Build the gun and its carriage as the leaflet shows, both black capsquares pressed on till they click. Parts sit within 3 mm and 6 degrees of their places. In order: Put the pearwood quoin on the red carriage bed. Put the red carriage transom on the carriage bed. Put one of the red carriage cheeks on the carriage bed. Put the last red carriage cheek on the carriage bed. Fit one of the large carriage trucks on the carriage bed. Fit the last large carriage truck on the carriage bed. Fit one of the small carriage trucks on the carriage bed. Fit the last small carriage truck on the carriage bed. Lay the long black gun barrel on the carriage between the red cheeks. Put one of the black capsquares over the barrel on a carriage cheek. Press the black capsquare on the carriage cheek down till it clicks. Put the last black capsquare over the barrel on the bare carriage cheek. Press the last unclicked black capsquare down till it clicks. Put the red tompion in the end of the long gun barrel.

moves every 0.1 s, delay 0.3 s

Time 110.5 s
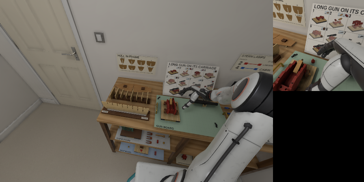C545 R590662389451587507514500599116t521498677i533635678m509636678r486557594l470556585e570545287

R553504516496503474500t500511500i500488500m500488500
R545507513497503479500t500510500i500488500m500488500
R529511508498502486500t500510500i500488500m500488500
R516512504499501492500t500509500i500488500m500488500
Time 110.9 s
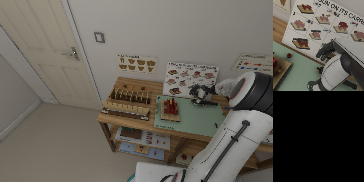C545 R615664394483598502518501598084t521514677i533619678m509619678r486557594l470556585e571547289

R505506501t500509500i500495500m500495500
R500501499501500498500t500498500m501500500
R499499499t500505499i500496499m500496499r500500498l501500499
Rt500501500i500498500m500497500r499500500l501500500
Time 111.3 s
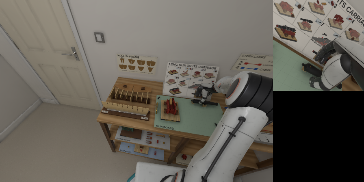C545 R628669398499600499520501598056t521526677i533603678m509604678r486557594l470556585e573550293

Rt500505500
Rt500507500i500497500m500497500r500500499l500500499
R498505501t500501500i501500500m500500501r501500500l500500501
R496515505500499500500t500499500m500501500l500500501
